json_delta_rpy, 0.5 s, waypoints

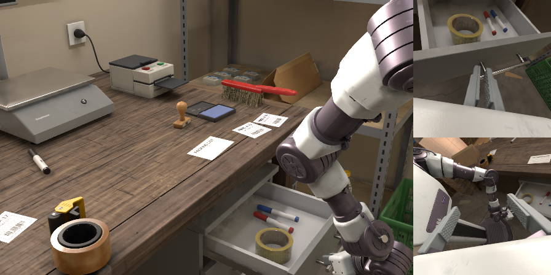R 328 -81 612, -16 86 -48, 96 3 -28, 104. L 414 106 61, 79 21 -57, 26 -97 -1, 10. Camera -441 565 827, 89 -16 -42, -18 -98 0

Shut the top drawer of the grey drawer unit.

{"right": {"position": {"x": 0.2, "y": 0.9, "z": 0.0}}, "left": {"position": {"x": 11.6, "y": 11.6, "z": -8.6}, "rotation": {"roll": 0.0, "pitch": -0.3, "yaw": 0.1}, "grip": 0.10}}
